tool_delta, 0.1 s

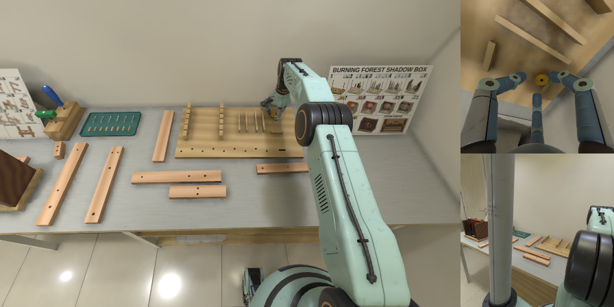R 213 683 672, 0 99 10, 0 -10 99, 42, tips 0 -29 147, 25 15 147, -26 14 146. Base. Camera 742, 0 84 55, 100 0 0

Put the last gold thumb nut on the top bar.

R502500503500499500499i500500500m501499500 B500500500
